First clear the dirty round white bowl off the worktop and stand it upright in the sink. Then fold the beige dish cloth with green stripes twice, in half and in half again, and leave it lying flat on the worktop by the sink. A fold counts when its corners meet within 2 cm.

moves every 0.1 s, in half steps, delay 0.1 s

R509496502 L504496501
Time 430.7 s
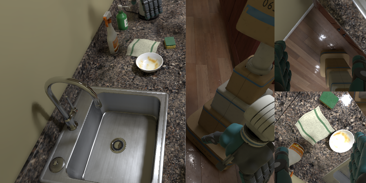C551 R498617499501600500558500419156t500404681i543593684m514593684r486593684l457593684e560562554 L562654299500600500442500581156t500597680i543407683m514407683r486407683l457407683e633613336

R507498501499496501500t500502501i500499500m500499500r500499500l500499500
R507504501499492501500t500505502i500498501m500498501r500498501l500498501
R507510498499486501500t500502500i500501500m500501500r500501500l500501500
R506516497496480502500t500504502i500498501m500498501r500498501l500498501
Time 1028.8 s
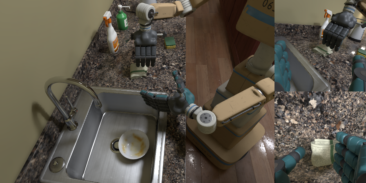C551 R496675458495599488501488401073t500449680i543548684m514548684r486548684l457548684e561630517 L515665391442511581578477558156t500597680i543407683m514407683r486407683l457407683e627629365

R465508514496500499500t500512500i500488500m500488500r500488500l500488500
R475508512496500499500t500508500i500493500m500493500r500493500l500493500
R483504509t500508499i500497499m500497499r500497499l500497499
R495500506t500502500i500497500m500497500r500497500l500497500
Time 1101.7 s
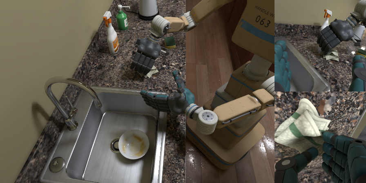C551 R488682446455588482489475404010t500481680i543517683m514517683r486517683l457517683e569655515 L516665391442511581578477558156t500597680i543407683m514407683r486407683l457407683e632651368

R499498499508490494500i500506500m500506500r500506500l500506500
R500500503504492496500
hold
hold
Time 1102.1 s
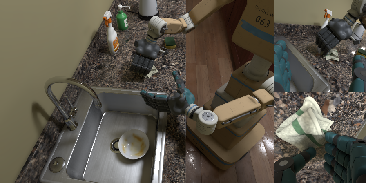C551 R488682446460591487493483402021t500476680i543522683m514522683r486522683l457522683e566655511 L515665391442511581578477558156t500597680i543407683m514407683r486407683l457407683e632652368

Rt500498500
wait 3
R503496500
hold
R503498500
R503502500501500499500
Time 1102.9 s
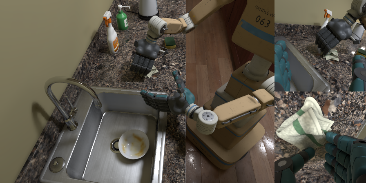C551 R488682446460591487493483402024t500473680i543523683m514523683r486523683l457523683e566655511 L516665391442511581578477558156t500597680i543407683m514407683r486407683l457407683e632651368

R503504500
R504504498501500499500
R503504497501500499500
R503504497501502499500
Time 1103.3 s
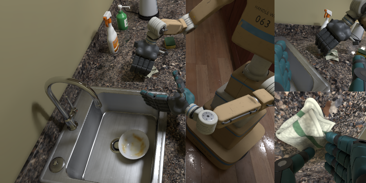C551 R488684446461591488493484401024t500473680i543523683m514523683r486523683l457523683e566655510 L515665391442511581578477558156t500597680i543407683m514407683r486407683l457407683e632651368

R501504499503502500500
R503502500503500500500t500500501
R503500500501500499500
hold
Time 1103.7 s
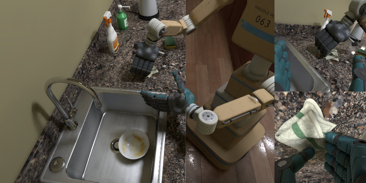C551 R488685446462592490492486401024t500473680i543523683m514523683r486523683l457523683e566656508 L516665391442511581578477558156t500597680i543407683m514407683r486407683l457407683e632651368

hold
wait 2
R503498500503500503500
R503498500506502503500
R503498497506502503500i500501500
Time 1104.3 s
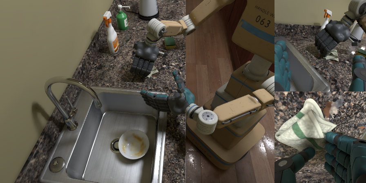C551 R488685446462592491492487401024t500474680i543523683m514523683r486523683l457523683e566656507 L516665392442511581578477558156t500597680i543407683m514407683r486407683l457407683e632651368

R501498499506502503500i500501500
Ri500501501
R503500500501500501500
Rt500499500
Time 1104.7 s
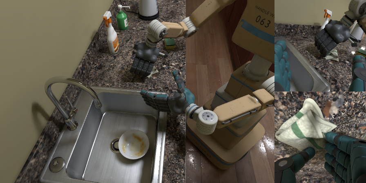C551 R487685446461592495491491401024t500474681i543523683m514523683r486523683l457523683e567657504 L516665391442511581578477558156t500597680i543407683m514407683r486407683l457407683e631651368

hold
hold
R503500503501494501500t500496500i500505501m500503500r500503500l500503500
R502500504503488503500t500495500
R500500506501488501500t500492500i500508501m500505500r500505500l500505500
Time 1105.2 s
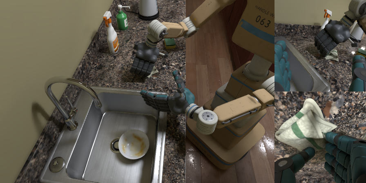C551 R487685446461592494493491401025t500473680i543524683m514524683r486524683l457524683e567657504 L516665391442511581578477558156t500597680i543407683m514407683r486407683l457407683e631651368

R500500506501488501500i500506501m500502500r500502500l500502500
R499500504501490501500t500490500i500510501m500505500r500505500l500505500
R499498504501492501500t500490500i500509501
Rt500491500i500509501
